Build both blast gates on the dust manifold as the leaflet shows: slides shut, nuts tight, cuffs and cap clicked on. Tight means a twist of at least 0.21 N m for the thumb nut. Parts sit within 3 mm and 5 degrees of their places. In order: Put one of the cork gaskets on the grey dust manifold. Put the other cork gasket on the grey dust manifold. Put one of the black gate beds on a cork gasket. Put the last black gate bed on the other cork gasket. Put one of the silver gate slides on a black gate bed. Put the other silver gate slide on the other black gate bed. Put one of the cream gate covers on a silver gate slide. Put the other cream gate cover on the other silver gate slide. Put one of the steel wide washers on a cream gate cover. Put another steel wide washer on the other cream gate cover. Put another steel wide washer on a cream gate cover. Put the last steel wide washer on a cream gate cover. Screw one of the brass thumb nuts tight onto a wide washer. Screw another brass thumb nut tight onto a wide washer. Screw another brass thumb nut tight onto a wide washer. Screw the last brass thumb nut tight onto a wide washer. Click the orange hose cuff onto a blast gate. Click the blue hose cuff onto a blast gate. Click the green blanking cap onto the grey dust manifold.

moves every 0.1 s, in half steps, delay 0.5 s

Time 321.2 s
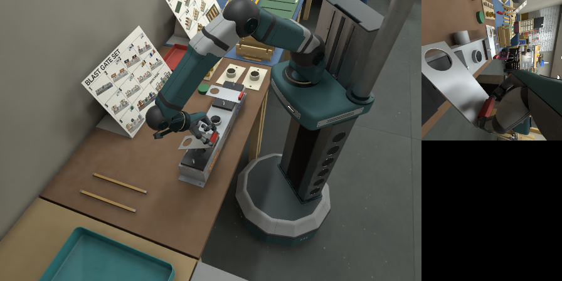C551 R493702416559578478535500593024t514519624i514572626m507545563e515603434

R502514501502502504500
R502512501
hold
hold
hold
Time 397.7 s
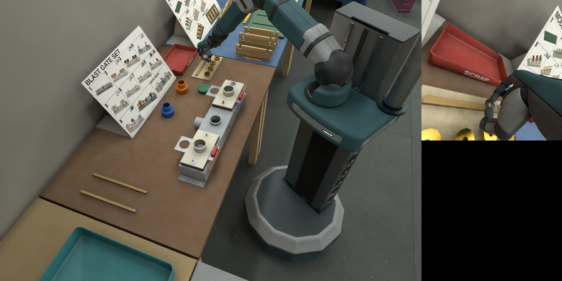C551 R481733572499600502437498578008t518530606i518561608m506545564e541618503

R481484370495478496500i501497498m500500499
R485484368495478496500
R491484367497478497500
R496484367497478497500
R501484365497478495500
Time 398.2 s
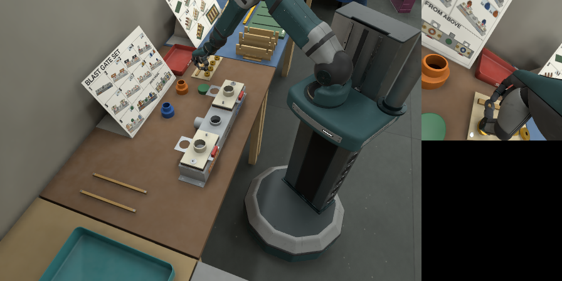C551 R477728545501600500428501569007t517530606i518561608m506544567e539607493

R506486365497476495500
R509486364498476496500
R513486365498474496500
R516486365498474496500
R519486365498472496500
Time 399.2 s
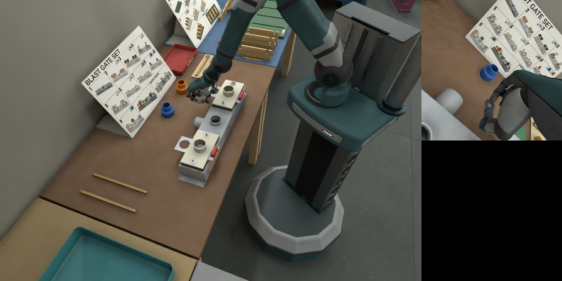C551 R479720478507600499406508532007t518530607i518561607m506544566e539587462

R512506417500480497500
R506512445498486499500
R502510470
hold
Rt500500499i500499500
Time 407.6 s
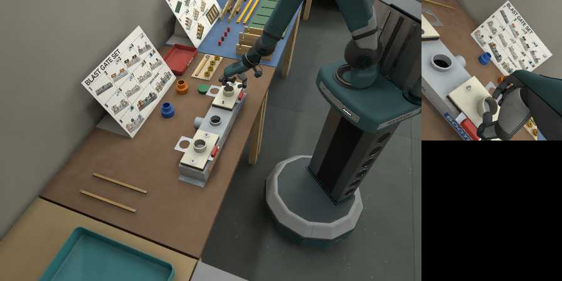C551 R513709496502600503404501528020t517522606i517571608m506544574e579579478

R464500634502520501500
R464500631502518501500
R464500631500518503500
R464500631502516504500
R465502630502514504500
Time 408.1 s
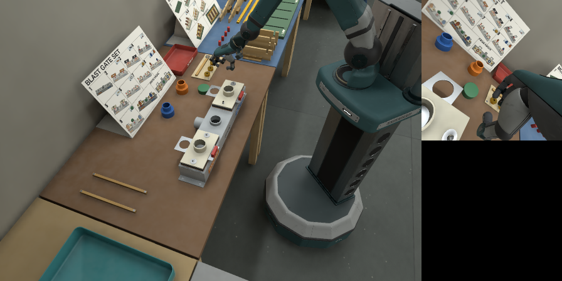C551 R503709529501600502413500549020t517522606i517571608m506544574e573587492

R465510627500514503500
R466534615500512503500
R472564599503510503500
R482586566503506503500
R492594532
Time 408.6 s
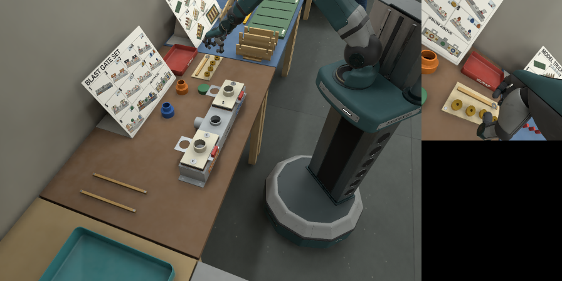C551 R493709563500600501422499562020t517522606i517571608m506544574e568600506

R498578512
R500554503
R500528500
R501510498
hold
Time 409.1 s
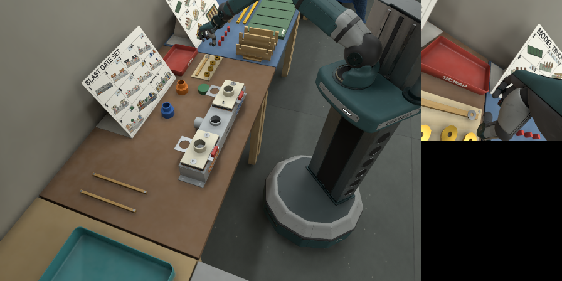C551 R486723587499600501428499569020t517522606i517571608m506544574e562623519

hold
R500518500
R502534501
R502540501
R500534500
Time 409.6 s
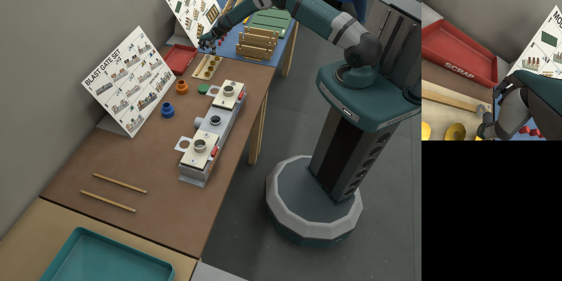C551 R486733587499600502428497569020t517522606i517571608m506544574e561629520

R501520498
hold
hold
Rt501504501i501495500
hold
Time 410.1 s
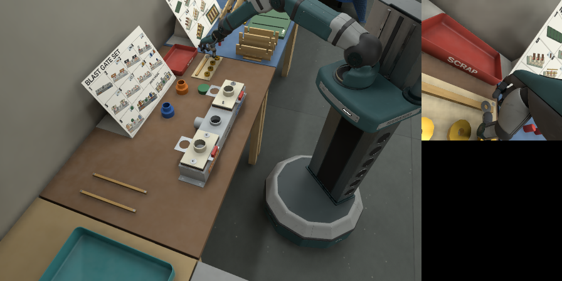C551 R486739588499600502428498569020t517522606i517571608m506544574e560634521

Rt500504500i500495500
Rt500503500i500495500
Ri500495500
Rt500502500i500495500
Rt500503500i500495500
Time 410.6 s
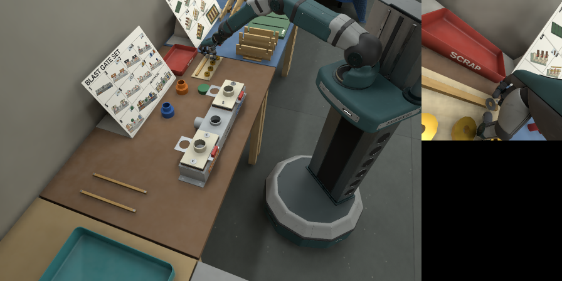C551 R486741587499600502428497569019t517523606i517570608m506544574e560635521

Rt500501500i500499500
Rt500501499i500498499m500500499
Rt501502498i501496497m500500497
Ri501497498
R500500500t500503499i501495498m500500497
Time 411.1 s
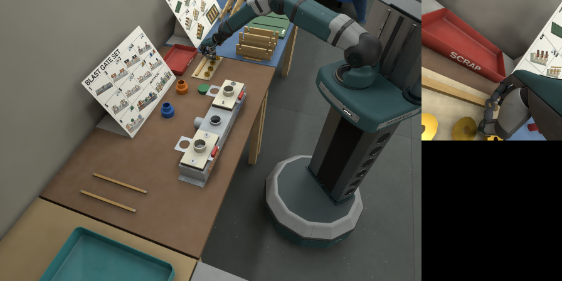C551 R486741587499600502428497569010t517528607i518563608m506544574e560634521

Rm500500497
R500498500m500500497
Rm500500497
R500498500
hold
hold
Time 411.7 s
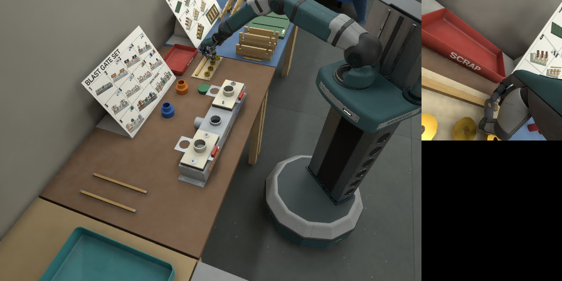C551 R486741588499600502428497569007t518530606i518561608m506544570e560634521

hold
R500478500
R500456497
R501442490
R499442479498498499500
R500452450497494497500
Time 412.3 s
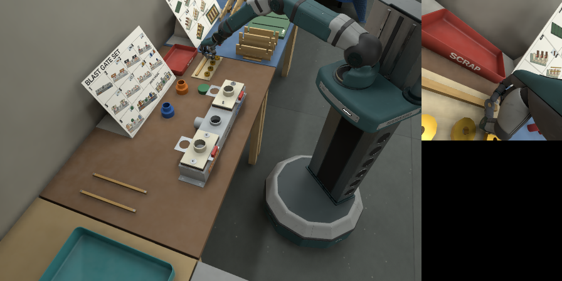C551 R486741588499600502428497569006t518531606i518561608m506544567e560634521

R501466420497490497500
R500476391498486496500
R500484372497484495500
R499488361495482493500
R499488361495480493500
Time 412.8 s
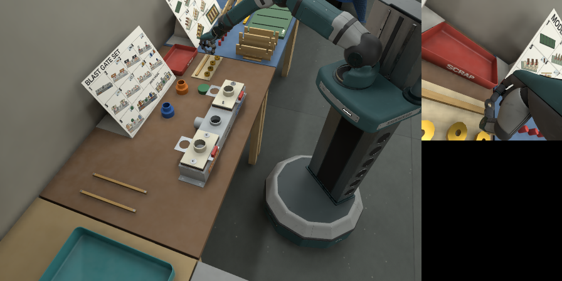C551 R486729584499600502427498568006t518531606i518561608m506544567e561622517

R497488360495478493500
R499490358495478493500
R498490355497476495500
R497490357497476495500
R498490355496474492500
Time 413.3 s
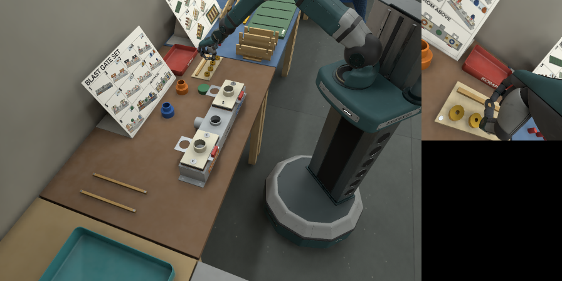C551 R486724557502600500419501559006t518531606i518561608m506544567e561608506

R503490356496474492500
R520488360497474495500
R541488367498476496500
R562488388498482496500
R573492415498486499500
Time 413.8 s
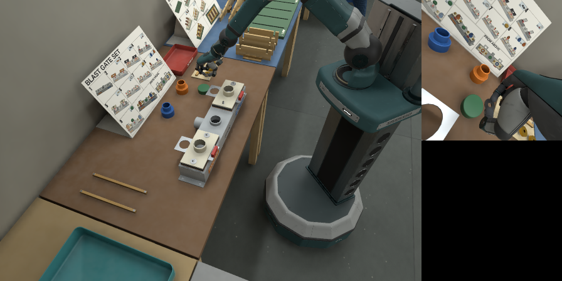C551 R486721518507600498408507539006t518531606i518561608m506544567e560596487

R562502445498492499500
R539512465498494499500
R518514481
hold
R500500497
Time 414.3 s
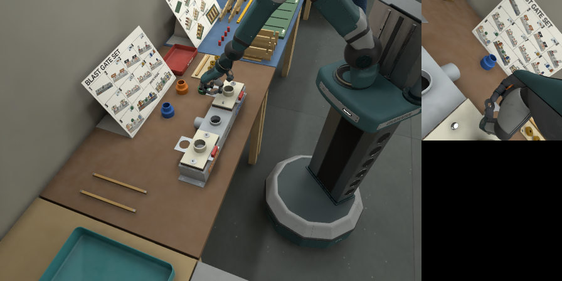C551 R496717487511599499403511520006t518531606i518561608m506544567e566587474

hold
hold
R497502503498502499500
R496506505498504496500
R496506505
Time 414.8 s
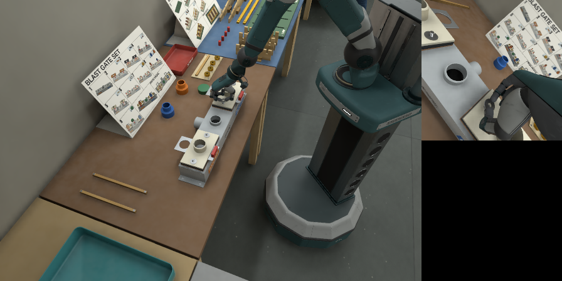C551 R504719480512599499402512516006t518531606i518561608m506544567e567586472

hold
hold
hold
R502502501
R502504501
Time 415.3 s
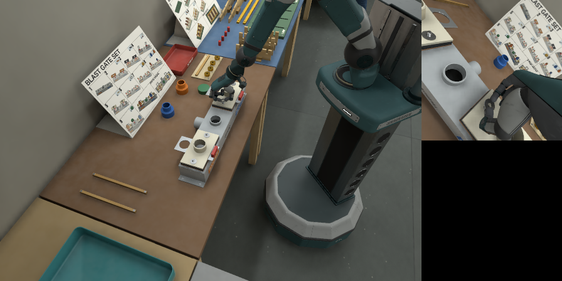C551 R503720481514599498403514518006t518531606i518561608m506544567e566586473

R503504500
R503502500
R503502500
R503502500
R503504500
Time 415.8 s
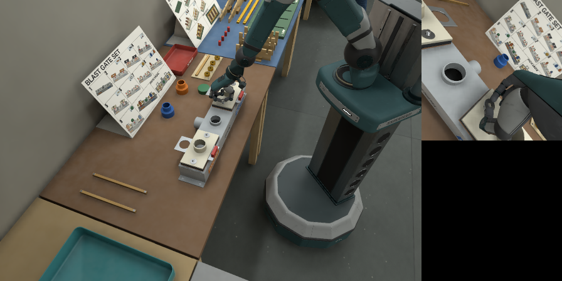C551 R503721481513599498403514518006t518531606i518561608m506544567e566587473

R500506500
R500508500502500507500
R501506498503500515500
R503504500503500518500
R503504500503500515500
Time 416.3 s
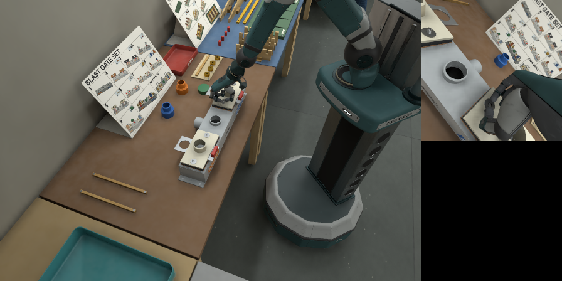C551 R504721481513599498403514518006t518531606i518561608m506544567e565587473

hold
hold
hold
Ri500497498m500500499
Rt500501500i500499500m500500499
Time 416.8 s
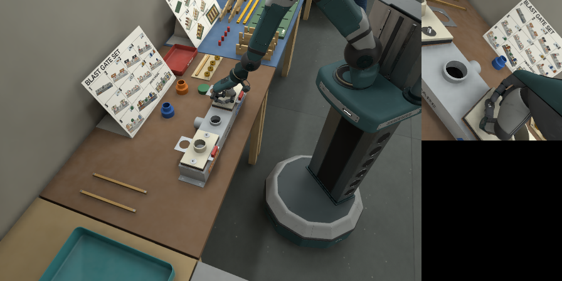C551 R504723481503600500402502518006t518531606i518561608m506544567e564588473

R500498500t500499500i500501500m500500501
Rt500496500i500503500m500500501
Rt500494500i500506500
Rt499493500i499510500m500500503
Ri499507500m500500505
Rm500500505
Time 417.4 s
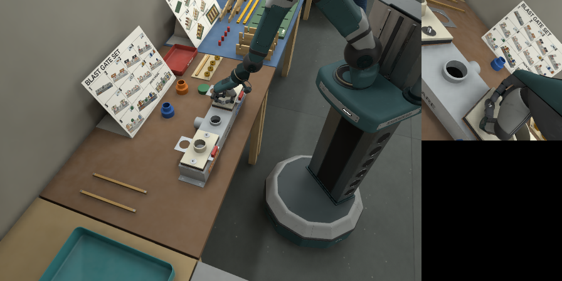C551 R504723481502600500402502518006t517531607i518561608m506544566e564588473

Rm500500504
hold
Rt500501500
R500498500
R500494500
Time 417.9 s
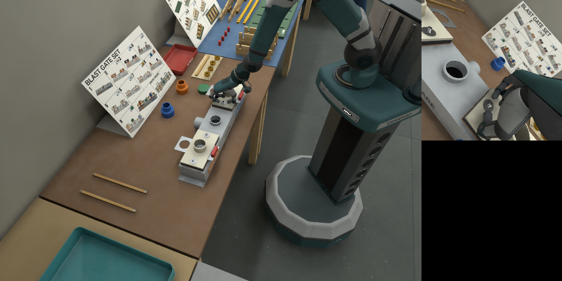C551 R504723481502600500402502518019t517523606i517570608m506544570e564588473

R499480504
R494464516500504500500
R487458547500510500500
R477464580500518500500
R470478608500522500500
R466490622502524501500
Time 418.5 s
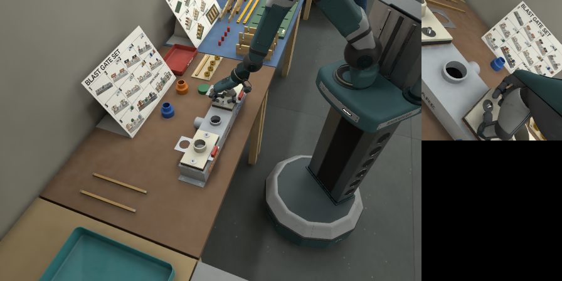C551 R504722481502600500402502518019t517523606i517571608m506543574e566587473

R466498628502524501500
R466500631502522501500
R466500631502522501500
R466502631502520501500
R468512629502518501500
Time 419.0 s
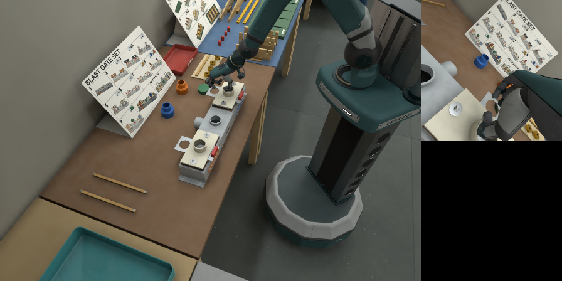C551 R498714499502600500405502531019t517523606i517571608m506543574e569586481

R471526622502516501500
R477550596502512501500
R485570565502508501500
R493566533
R498550514
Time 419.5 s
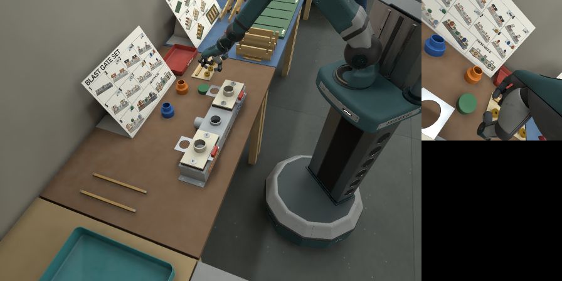C551 R489714532501600500413501549019t517523606i517571608m506543574e565595495

R500526503
hold
R501502498
hold
hold
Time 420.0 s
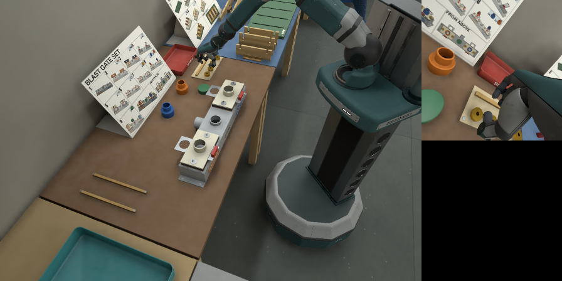C551 R485727550501600500417501556019t517523606i517571608m506544574e559609504

hold
Rt500499501i500501502m500500501
Rt501494509i500508511m499501512
Rt502482516i501521516m498514534
Rt499471515i504529512m499537546
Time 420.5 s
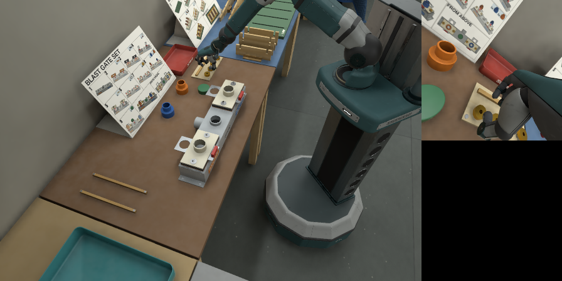C551 R485730550501600500417500556019t517523606i517571608m506543574e558610505

Rt500473507i507524504m501557536
Rt498483500i506512500m502542517
Rt498492499m502526502
Rm501512499
Rm500507499
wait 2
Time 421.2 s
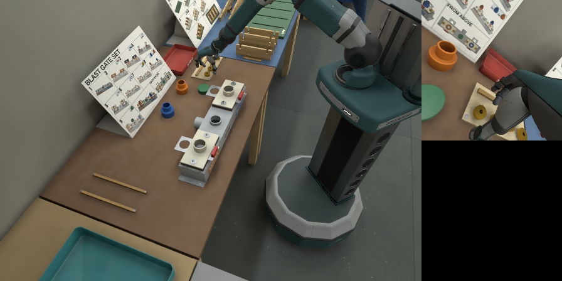C551 R485730550501600500417500556089t517493624i522604624m505589626e558610505

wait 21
Rt500508502i500496501m500495500
Rt500518502i500488501m500488500
Rt500516501i500487501m500489500
Rt500511500i500489500m500489500
Rt500510500i500490500m500488500
Rt500513500i500490500m500488500
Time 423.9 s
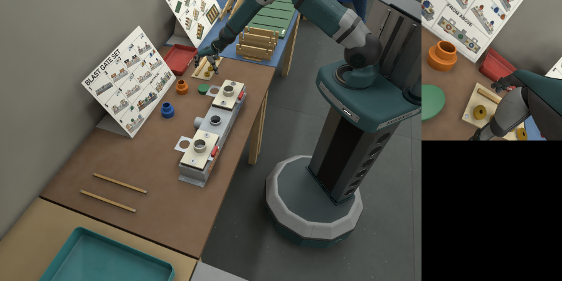C551 R485730550501600500417500556096t515488623i524605624m506606626e558610505

Ri500490500m500488500
Rt500503500i500491500m500493500
Rt500502500i500495500m500495500
Ri500499499m500498499
Rt500506499i500498499m500496499
